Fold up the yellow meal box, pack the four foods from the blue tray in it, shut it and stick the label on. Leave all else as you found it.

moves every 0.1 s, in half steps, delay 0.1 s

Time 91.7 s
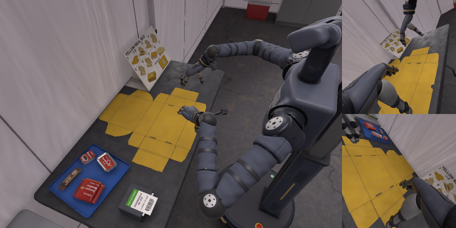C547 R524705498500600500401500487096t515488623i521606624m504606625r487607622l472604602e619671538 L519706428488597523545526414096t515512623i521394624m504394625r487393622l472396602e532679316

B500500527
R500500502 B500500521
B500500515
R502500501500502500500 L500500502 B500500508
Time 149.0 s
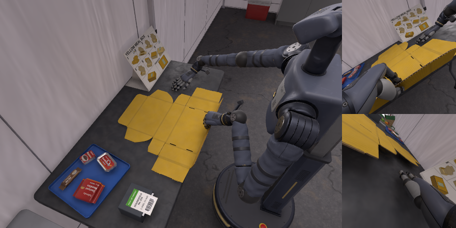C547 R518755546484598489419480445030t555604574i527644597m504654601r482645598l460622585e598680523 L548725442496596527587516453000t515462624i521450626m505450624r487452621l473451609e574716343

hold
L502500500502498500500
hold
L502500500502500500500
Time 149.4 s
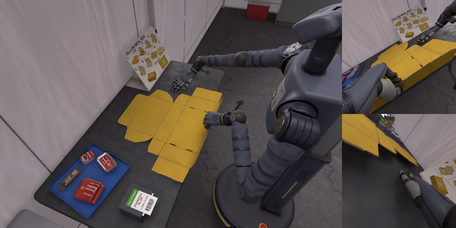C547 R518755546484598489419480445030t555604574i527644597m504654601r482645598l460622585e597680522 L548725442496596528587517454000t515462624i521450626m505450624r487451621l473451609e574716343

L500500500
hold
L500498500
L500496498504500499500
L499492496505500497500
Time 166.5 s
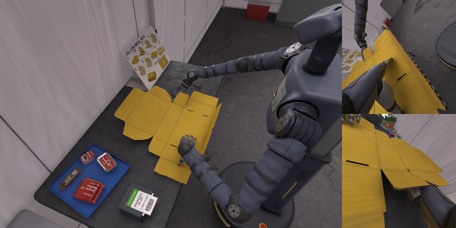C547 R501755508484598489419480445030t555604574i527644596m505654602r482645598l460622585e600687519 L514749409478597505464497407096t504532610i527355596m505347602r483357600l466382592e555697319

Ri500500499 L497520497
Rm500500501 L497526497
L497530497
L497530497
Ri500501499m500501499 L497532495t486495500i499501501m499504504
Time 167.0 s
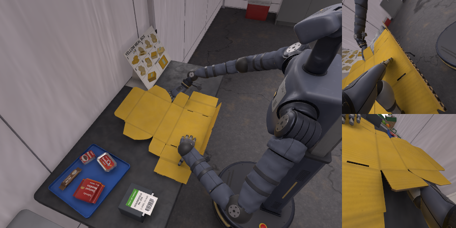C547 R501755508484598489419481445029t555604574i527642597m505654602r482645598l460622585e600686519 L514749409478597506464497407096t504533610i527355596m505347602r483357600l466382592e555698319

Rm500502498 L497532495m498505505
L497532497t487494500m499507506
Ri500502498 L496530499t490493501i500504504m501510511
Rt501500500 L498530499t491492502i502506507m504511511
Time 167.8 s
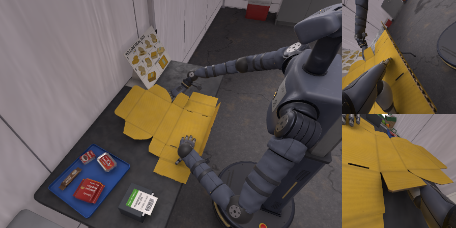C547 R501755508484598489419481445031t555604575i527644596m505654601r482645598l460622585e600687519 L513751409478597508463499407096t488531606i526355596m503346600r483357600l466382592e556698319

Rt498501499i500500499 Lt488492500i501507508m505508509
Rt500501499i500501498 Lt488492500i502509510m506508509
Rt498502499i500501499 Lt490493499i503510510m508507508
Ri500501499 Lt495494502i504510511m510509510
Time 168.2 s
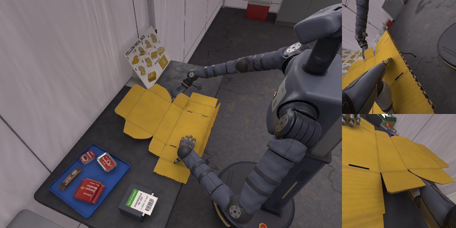C547 R501755508484598489419480445030t555604574i527643597m505654601r482645598l460622585e600687519 L513752409478597509463500407096t478527603i526355595m502345600r483357600l466382592e556698319

Rt501500500 L501528496t501496504i504510510m511511511
R491498496t499500500 L503530495
R483498490500498500500 L503534495t508499506i498502502m499505505
R476496485t498501499 Lt511498508i497503504m498506507
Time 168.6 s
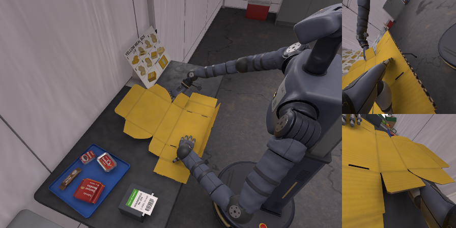C547 R501756508484598489419480445029t555604574i527643597m505654601r482645598l460622585e599687519 L513752409479597510464502407096t474525603i528356596m505346601r483357600l466382592e556698319

R471494483500496500500t501500499 L505536495t511497508i496506507m499508509
R473496482500494500500 Lt511496508i499509510m503511511
R477496481500494498500t505498499 Lt511495509i504508510m509511512
R484492484500492500500t507498498 Lt511494508i509510510m511511511
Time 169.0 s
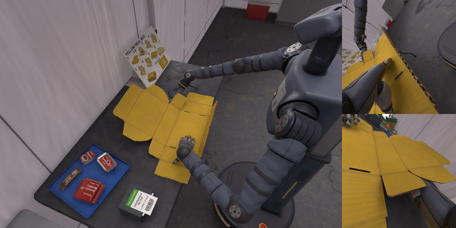C547 R496755506484598489420480443029t550605575i527643597m505654601r482645598l460622585e594686514 L512752409478597510463501407096t479527605i522355595m498346601r483357600l466382592e556698319

R490488486500492500500t509498498 L507536496
R496482484502490500500i500501499 L509538496
R500474485502488500500t509498498
R503470487502486500500
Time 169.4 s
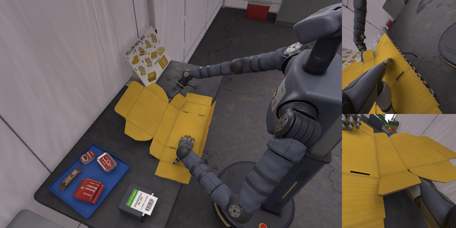C547 R495753504485598487423480440030t552604575i527644596m505654601r482645598l460622585e591685513 L512752410478597510463501407096t483529605i525356596m501348603r483357600l466382592e556698320

R505470486500486500500t507499497i500499501
R509472485500488500500t507499496e509486520
R511478487500488500500t507499496
R516482488500488500500t507499497
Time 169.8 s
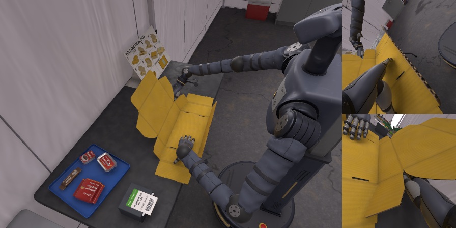C547 R497746502485598486429479432031t557603574i527643597m505654601r482645598l460622585e592682517 L512752410478597510462501407096t484529605i527356597m503348603r482357600l466382592e555698320

R518484489500488500500t508498498
R518486491500488500500
R515486492500490500500t502500499
R513490495500492500500t498501500
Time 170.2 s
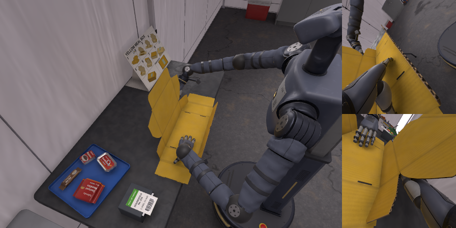C547 R500743500486598484435479427031t561602573i527643597m505654601r482645598l460622585e595681519 L512752410478597510462501408096t484529605i528356596m504348603r482357600l466382592e555698320

R509496496500494500500t499501500
Rt498501500
Rt499500500
Rt501499500
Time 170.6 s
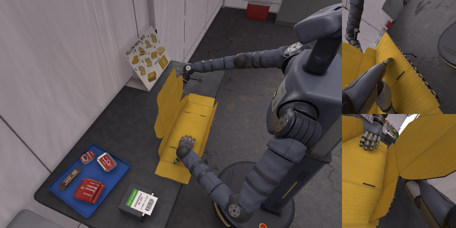C547 R502741499486598484438479424030t557604573i527643597m505654601r482645598l460622585e596681521 L512752410478597510462501408096t484529605i528356597m504348603r482357600l466382592e555698320

Rt501499500
Rt501499501
Rt500500501
hold
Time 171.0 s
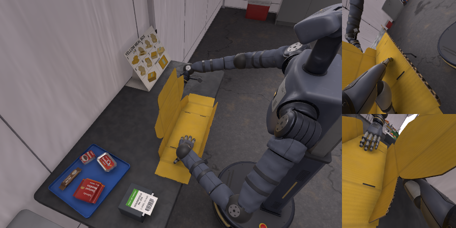C547 R502741499487598484438479424030t556604573i527643597m505654601r482645598l460622585e596681521 L512752410478597510462501408096t484529605i528356597m504348603r482357600l466382592e555698320

R500502498500496500500
R500500494500492500500t502499501
R501496487500488500500
R502496485500484500500
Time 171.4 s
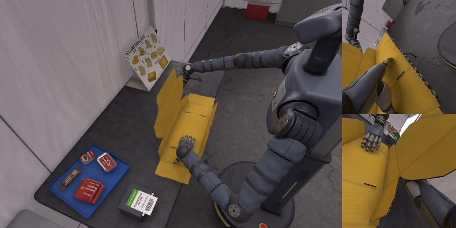C547 R503741498487598483441479422029t554604575i527643597m505654601r482645598l460622585e595681520 L512752410478597510462501408096t484529605i528356597m504348603r482357600l466382592e555698320

R505498486500484500500
R509500487500486500500t503499499
R514502488502490501500t504499499
R518502489502492501500t506499499
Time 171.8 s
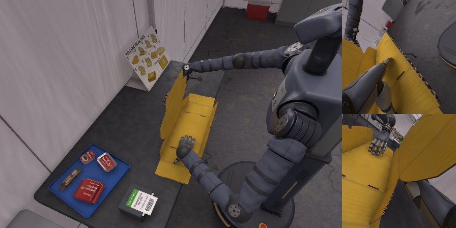C547 R504740495489598481449478417029t552605575i527643597m505654601r482645598l460622585e595681520 L512752410478597510462501408096t484529605i528356596m504348603r482357600l466382592e555698320

R518504491500492500500
R516506490500492500500t508498499
R516510490t507498499
R518512491500494500500t508498499
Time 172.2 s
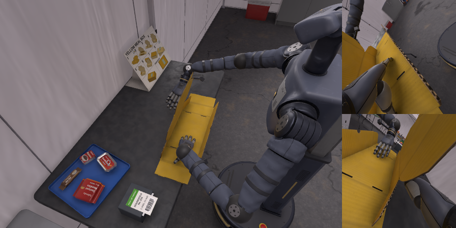C547 R508740494490598481453478415028t550606575i527643597m505654601r482645598l460622585e597681521 L512752410478597510462501408096t484529605i528356596m505347602r482357600l466382592e555698320

R516514492t510496499
R515514492502494500500
R513514493t514494500
R511514495t515493501
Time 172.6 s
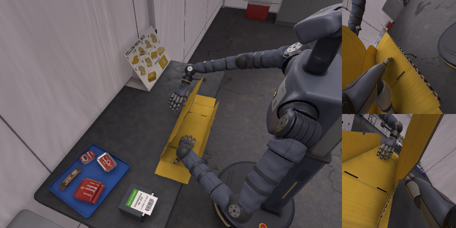C547 R511741492490597480454478414027t551606573i527643597m505654601r482645598l460622585e599682522 L512751410478597511461502408096t484528605i529356596m505347602r482357600l466382592e555698320

Rt512494502
Rt510495502
R503512497t512493502
R503512497504496501500
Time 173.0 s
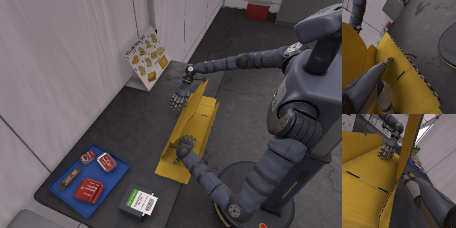C547 R512741492491597479455477414028t552606573i527643597m505654601r482645598l460622585e600683522 L512751410479597511461502408096t484528606i529356596m505347602r482357600l466382592e555698320

R501512498t513493502
R497510503504500501500t512494503
R492506508504504501500
R487504516504506501500t511494502
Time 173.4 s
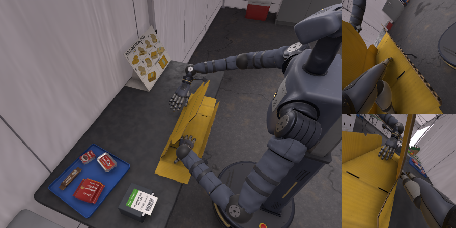C547 R511741492491597480454478414030t555604573i527643597m505654601r482645598l460622585e600683522 L512751410479597511461502408096t484528606i529356596m505347602r482357600l466382592e555698320

R485504522502510501500t511494502
R484504527502510501500
R485506531502508501500e495490505
R488508536502506501500t506497500
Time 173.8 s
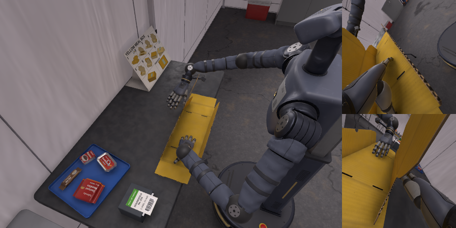C547 R508740496489598481448478418032t560602575i527643597m505654601r482645598l460622585e599682522 L512752410478597510461501408096t484528606i529356596m505347602r482357600l466382592e555698320

R495512545504506499500t505498500
R500514549502506500500t504498499
R504512550502504500500t503499499
R506514548502504500500
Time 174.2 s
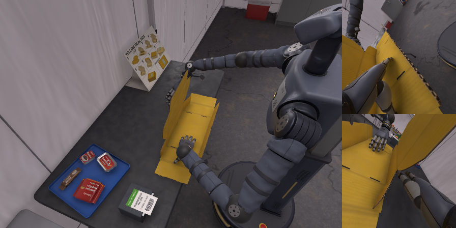C547 R508742505489598483443480420034t562600575i527643597m505654601r482645598l460622585e598680523 L512752410478597510461501408096t484528606i529356596m505347602r482357600l466382592e555698320

R505514544502504500500t502500499
R507514544502502500500t501500499
R509514543502502500500t498501499
R511516543t497501500
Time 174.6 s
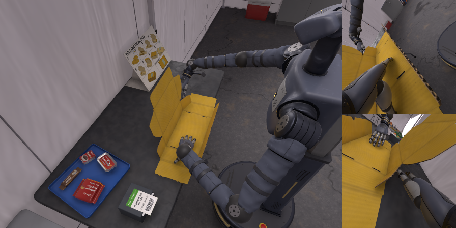C547 R510744515489598484441481422033t562601574i527643597m505654601r482645598l460622585e598680523 L512752410478597510461501408096t484528606i529356596m505347602r482357600l466382592e555698320

R513518542501502498500t499501500
R514520538t499501500
R514520532502500500500
R512518522t496502500
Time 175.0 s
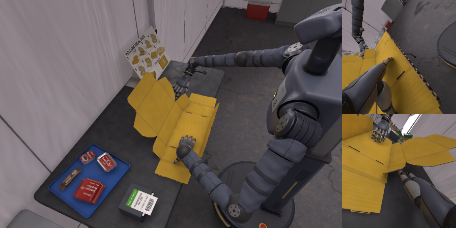C547 R513747524489598485440482422032t559602574i527643597m505654601r482645598l460622585e598680523 L512752410478597510461501408096t484528606i529356596m505347602r482357600l466382592e555698320

R508514515
R502510508
Rt501500500
hold
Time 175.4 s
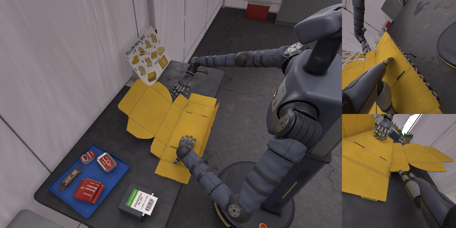C547 R516750527489598486440482422030t556604574i527643597m505654601r482645598l460622585e598680522 L512752410478597510461501408096t484528606i529356596m505347602r482357600l466382592e555698320

hold
Rt499500500
hold
R494504501t498501500
R494506501
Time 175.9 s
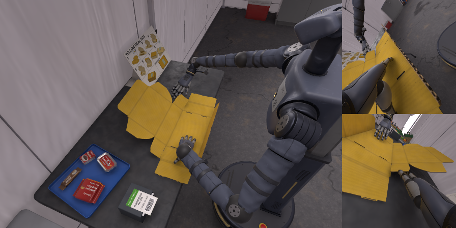C547 R516750527489598486440482422031t557603574i527643597m505654601r482645598l460622585e598680522 L512752410478597510461501408096t484528606i529356596m505347602r482357600l466382592e555698320

Rt498501500
hold
Rt501500500
Rt500499500
R498500499
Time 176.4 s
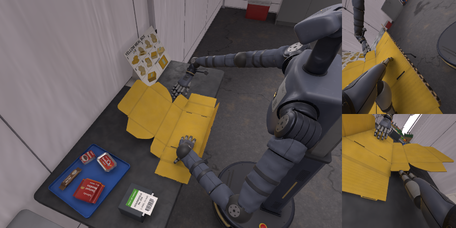C547 R516750527489598486440482422030t556604574i527643597m505654601r482645598l460622585e597680522 L512752410478597510461501408096t484528606i529356596m505347602r482357600l466382592e555698320

R503498497t499500500
R511496495t498501500
R516492492
R516488488500498500500e537496524
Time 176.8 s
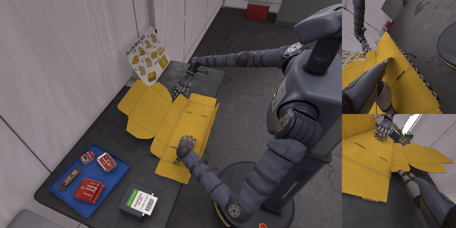C547 R517749527489598486440482422031t557603574i527643597m505654601r482645598l460622585e601681524 L512752410478597510461500408096t484528606i529356596m505347602r482357600l466382592e555698320

R516488488500496500500t501500500
R515488486500494498500t501500500
R515490486500494498500
R511492485500492500500t499500500
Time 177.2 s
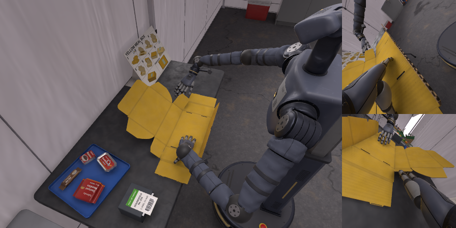C547 R521746524489598486442483421030t557604574i527643597m505654601r482645598l460622585e608680528 L512752410478597510461501408096t484528606i529356596m505347602r482357600l466382592e555698320

R508496482498492500500t501500500
R504498476498492499500t499500500
R501498473500492498500
R499498471500492500500
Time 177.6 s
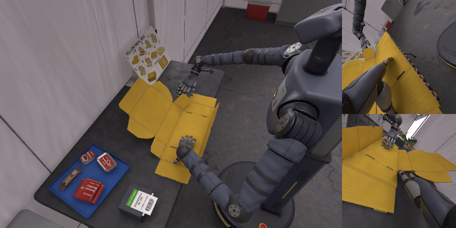C547 R524744520490598485446482418030t556604574i526643597m505654601r482645598l460622585e611680530 L512752410478597510461501408096t484528606i529356596m505347602r482357600l466382592e555698320

R499500471500492500500
R495502472500492500500
R491504471500492500500m501499500
R491504471500492500500m501500499
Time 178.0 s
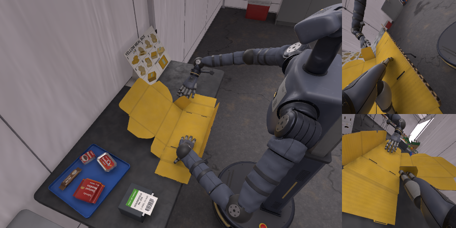C547 R524744514491598485451482415030t555604574i527643597m503654602r482645598l460622585e611680529 L512752410478597510461501408096t484528606i529356596m505347602r482357600l466382592e555698320

R489502472500492500500m502500500
R488502470500492498500m502502497
R486504470m502503496
R485504475502496500500m501503495
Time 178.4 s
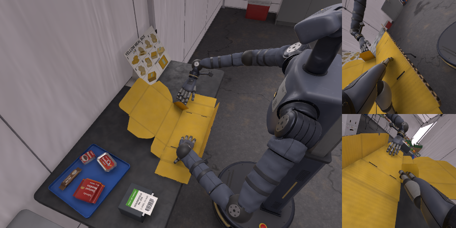C547 R523744507492598484456482412028t555604574i527643597m504651606r482645598l460622585e608681528 L512752410478597510461501408096t484528606i529356596m505347602r482357600l466382592e555698320

R486506477502496500500m501504494e486496495
R486506479500496500500m500504494
R488506484m500504493
R492504492m500504493
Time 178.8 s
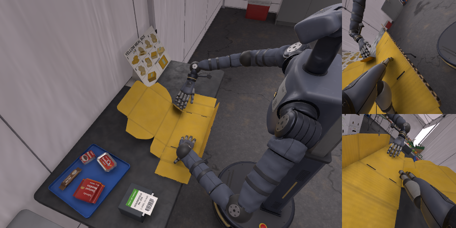C547 R520744502492598484458482411028t555604574i527643597m505651605r482645598l460622585e606681526 L512752410478597510461501408096t484528606i529356596m505347602r482357600l466382592e555698320

Rm500505492
Rm499504494r500500499
Rm499502497
hold
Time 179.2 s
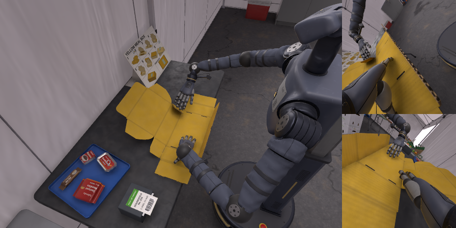C547 R520744501492598484458482411030t555604574i527643597m505654602r482645598l460622585e605682526 L512752410478597510461501408096t484528606i529356596m505347602r482357600l466382592e555698320

R500504508m499500500
R507504521m499501498
R516502533501502498500
R525502543501504498500
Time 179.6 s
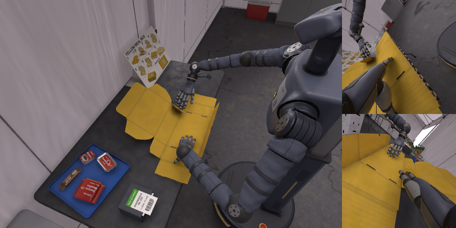C547 R521744503492598484459482411029t555604574i527643597m504652604r482645597l460622585e606681526 L512752410478597510461501408096t484528606i529356596m505347602r482357600l466382592e555698320

R531502548500504498500
R535502551500506500500m500503495
R545504549500508500500
R556510544500512498500
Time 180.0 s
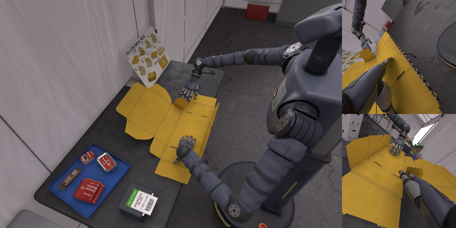C547 R528744513491598484455482412028t555604574i527643597m504651605r482645597l460622585e614680530 L512752410478597510461501408096t484528606i529356596m505347602r482357600l466382592e555698320

R565512535500514498500e575486529
R571512530500514500500r500500501e581480527
R571512521500516500500
R571512511500516498500
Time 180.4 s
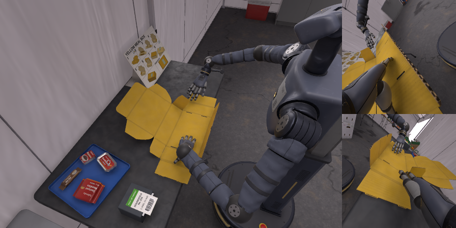C547 R545746521490598486446482418029t555604574i527643597m504652604r482645597l460622585e634676537 L512752410478597510461500408096t484528606i529356596m505347602r482357600l466382592e555698320

R572512500500518498500
R572510492500520500500
R576508483498522500500
R581508476498522500500
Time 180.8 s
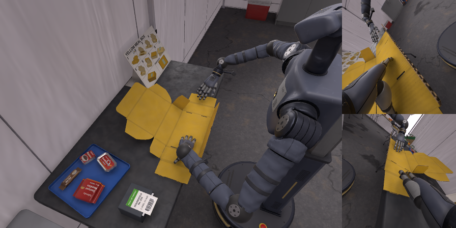C547 R560748521488598487436482425029t555604574i527643597m504652604r482645598l460622585e648671539 L512752410478597510461501408096t484528606i529356596m505347602r482357600l466382592e555698320

R579510470500522498500
R575510463500522498500
R568508452500520500500
R566508444500516500500
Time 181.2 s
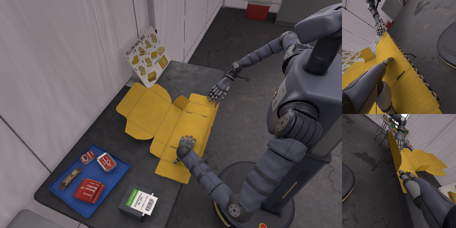C547 R578749514486598489424482438029t555604574i527643597m504652604r482645598l460622585e663659540 L512752410478597510461501408096t484528606i529356596m505347602r482357600l466382592e555698320

R555508447500514498500
R538506453500512498500
R529506458500510500500
R519506460500508500500
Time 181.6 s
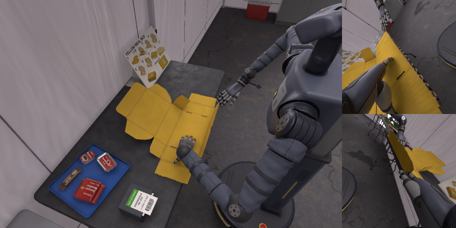C547 R590750503485598490417482447029t555604574i527643597m504652604r482645598l460622585e668651540 L513752410478597510461501408096t484528606i529356596m505347602r482357600l466382592e555698320

R503504462500506498500
R486502468500504500500
R478502477500502500500
R479504481
